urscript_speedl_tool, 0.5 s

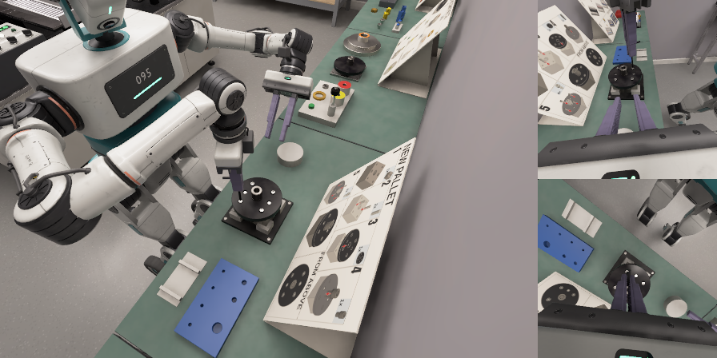R -80 543 409, 0 100 1, 0 -1 100, 4. L 11 548 579, -25 62 -74, -95 0 32, 30. Base. Camera 695, -1 79 61, 100 1 0

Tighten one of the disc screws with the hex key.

speedl(in_tool([0.000, -0.001, 0.018, 0.01, 0.00, -0.63]), a=5) # right
rq_move(255) # right
speedl(in_tool([0.000, 0.000, 0.000, 0.00, 0.00, 0.00]), a=5) # left
rq_move(196) # left
set_base([0.000, 0.000, 0.000])
